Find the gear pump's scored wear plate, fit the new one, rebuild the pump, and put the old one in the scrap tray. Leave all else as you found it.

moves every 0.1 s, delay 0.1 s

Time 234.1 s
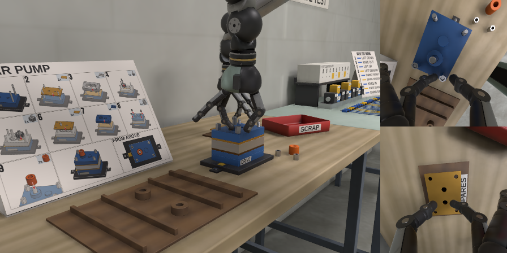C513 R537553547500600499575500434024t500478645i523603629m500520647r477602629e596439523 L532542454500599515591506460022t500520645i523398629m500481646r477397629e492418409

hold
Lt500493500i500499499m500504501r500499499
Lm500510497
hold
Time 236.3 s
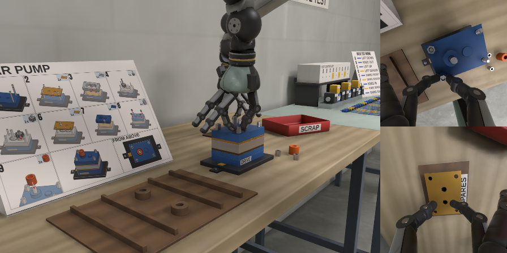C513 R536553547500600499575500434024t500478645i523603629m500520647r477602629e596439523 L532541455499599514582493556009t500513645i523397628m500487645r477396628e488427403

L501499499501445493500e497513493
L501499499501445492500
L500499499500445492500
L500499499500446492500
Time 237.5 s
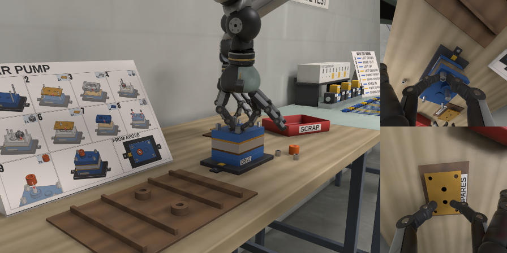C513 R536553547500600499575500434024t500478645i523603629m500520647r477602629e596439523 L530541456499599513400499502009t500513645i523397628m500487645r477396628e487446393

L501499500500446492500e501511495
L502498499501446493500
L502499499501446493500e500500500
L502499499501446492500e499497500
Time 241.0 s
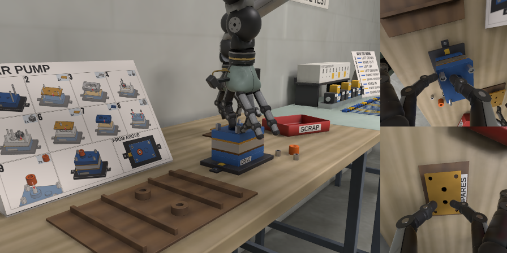C513 R536553547500600499575500434024t500478645i523603629m500520647r477602629e596439523 L531541456498599513468487594022t500521645i523398629m500481647r477397629e488428402

L502499500500556508500
L501499500499556508500
L501499499499555508500t500500501e502496504
L502500499500554507500
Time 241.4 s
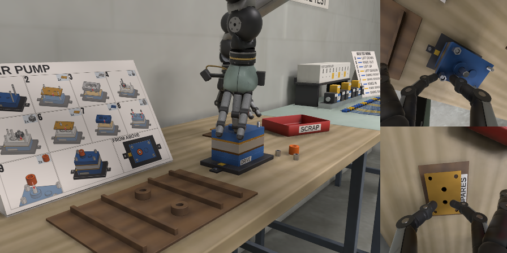C513 R537553547500600499575500434024t500478645i523603629m500520647r477602629e596439523 L532541456498599514551489585022t500521645i523398629m500481647r477397629e490423406

L501500498500555507500e499501499
L500499498500555508500e498504498
L501499498500554508500e499502499
L501499498499555508500
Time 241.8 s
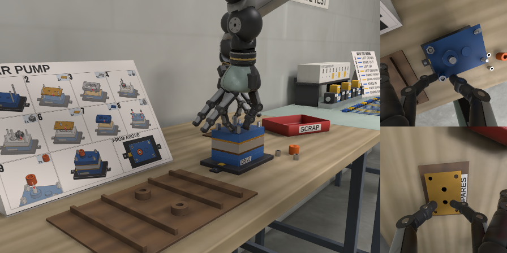C513 R536553547500600499575500434024t500478645i523603629m500520647r477602629e596439523 L533541455499599515598498518022t500521645i523398629m500481647r477397629e490423406

L500500498499553507500
L500500499500537505500
L500499499500521503500
L501499499500509501500
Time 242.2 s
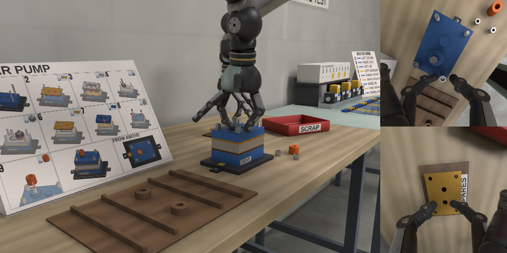C513 R537553547500600499575500434024t500478645i523603629m500520647r477602629e596439523 L532541455499599514592506461022t500521645i523398629m500481647r477397629e491419408

hold
hold
Lt500492500i500499499m500504501r500499499
Lm500510497
hold
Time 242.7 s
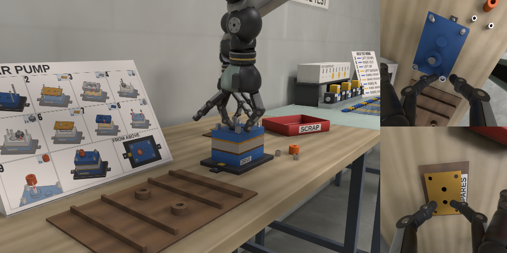C513 R536553547500600499575500434024t500478645i523603629m500520647r477602629e596439523 L532541455500599515591506459017t500518645i523397629m500483647r477397629e491419408

Lm500510496
Lm500510496
Lt500498499
Lt500497498
Lt500496497
Lt500495497
hold
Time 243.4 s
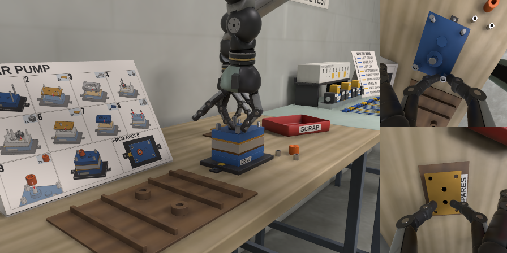C513 R536553547500600499575500434024t500478645i523603629m500520647r477602629e596439523 L532541455500599515591506460009t500513644i523397628m500487646r477396628e491419408

Lt500494498
hold
L501499499500499500500
L501498499500491499500
L501498499500481498500
L500498499501466496500
L500498499501452494500
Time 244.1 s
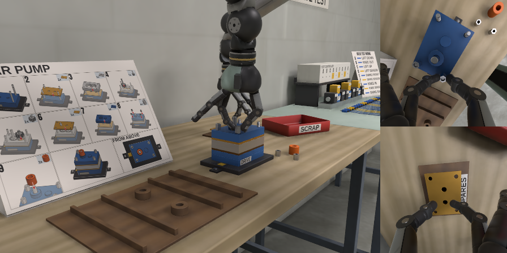C513 R536553547500600499575500434024t500478645i523603629m500520647r477602629e596439523 L532541455499599514598504480009t500513644i523397628m500486646r477396628e490421407

L500498499501447493500
L500498499501446492500
L500498499501446492500
L501498499500445492500e496513492
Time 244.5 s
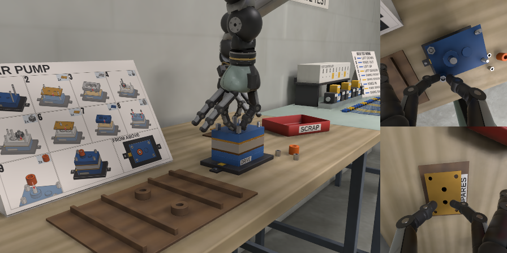C513 R536553547500600499575500434024t500478645i523603629m500520647r477602629e596439523 L532541456499599515582493556009t500513645i523397628m500487646r477396628e488429402

L501499499500445493500
L501499499501446493500
L500499499501447493500
L500499499501447492500e499512493
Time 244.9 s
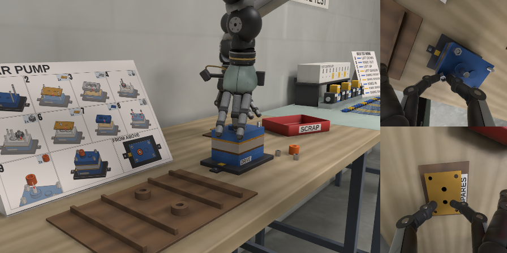C513 R536553547500600499575500434024t500478645i523603629m500520647r477602629e596439524 L532541456498599514512486598009t500513645i523397628m500487645r477396628e487435399

L500499499501446492500t500499500
L501499499501445493500
L501499499500446493500t500498500
L500499499500446492500t500496500
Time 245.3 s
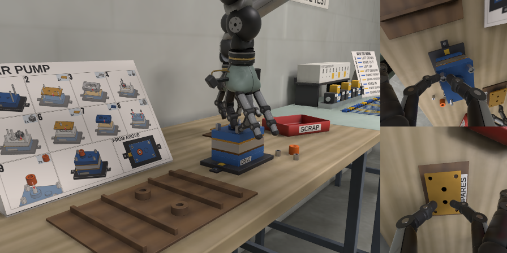C513 R536553547500600499575500434024t500478645i523603629m500520647r477602629e596439523 L531541456498599513435489575010t500515646i523397628m500488645r477396628e487441396

L500499499501445492500t500494499e500509494
L500499499501446493500t500493498
L500499499500446493500
L501499499500445492500
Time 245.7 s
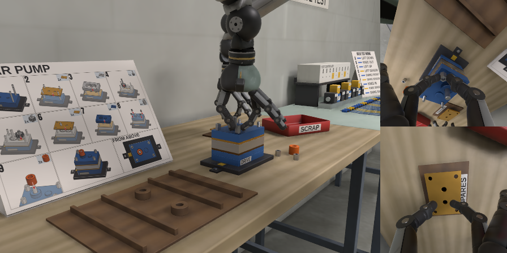C513 R537553547500600499575500434024t500478645i523603629m500520647r477602629e596439523 L530541455499599513400499502009t500513646i523397628m500487646r477396628e487446393

L501499499501445493500
L501500499501445493500t500500499e500501500
L501500499501446492500t500500498e499497500
L501499499501446492500t500500497e500500499
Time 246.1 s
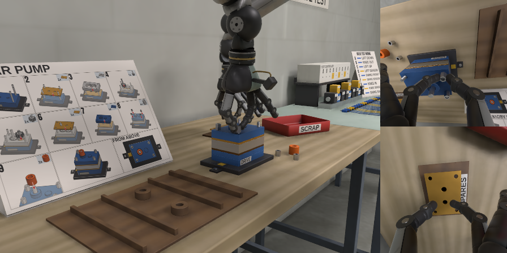C513 R536553547500600499575500434024t500478645i523603629m500520647r477602629e596439523 L530541455500599513432509428009t500514646i523397628m500487646r477396628e487448392

L500499499500445492500t500498497e500498501
L501499498500449493500t500496498
L501498498501461495500t500494499
L501498498501476497500
